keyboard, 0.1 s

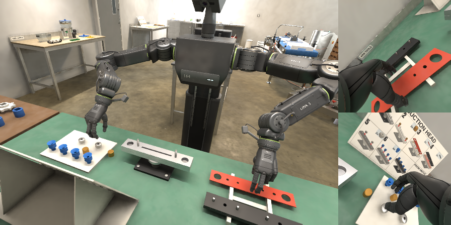R -253 441 582, -1 100 0, -45 0 -89, 34, tips 13 16 104, 20 63 105, 5 63 105, -8 34 55, -18 33 50. L 307 487 412, -1 100 0, 36 0 93, 66, tips 13 0 104, 20 -79 105, 5 -79 105, -8 -34 56, -18 -33 50. Base. Camera 537, 2 50 87, 100 -5 0

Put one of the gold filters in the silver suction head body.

R> d9 f8 s5 q1 z3 L> x1
